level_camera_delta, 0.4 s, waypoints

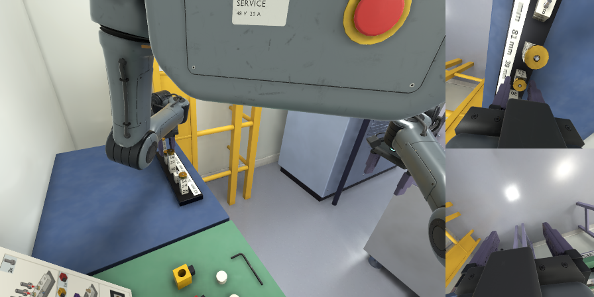R 498 390 518, 0 100 0, 27 0 -96, 94. L -215 458 766, 0 100 0, -83 0 -56, 38. Base. Camera 538, 2 50 87, 100 -3 0

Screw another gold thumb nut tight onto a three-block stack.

R500500500500499500500 L500499500500500500462 B500500500
